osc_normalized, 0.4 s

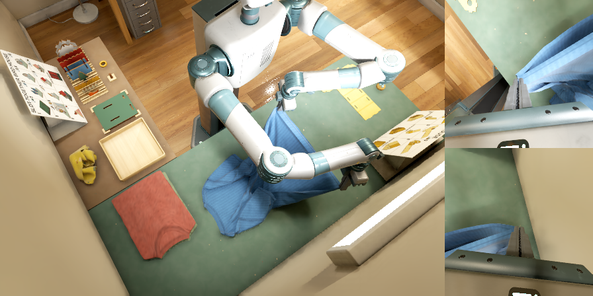R 725 -42 230, 22 -15 -96, 80 -54 27, 2. L 288 23 229, -10 7 -99, 82 -55 -13, 3. Base. Camera 606 -621 1452, -26 24 -94, 66 75 1

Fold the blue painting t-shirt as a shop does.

[0.047, 0.260, -0.365, -0.038, -0.060, 0.069, 0.96, 0.025, 0.264, -0.360, 0.016, 0.032, 0.086, 0.96, 0.000, 0.000, 0.000]
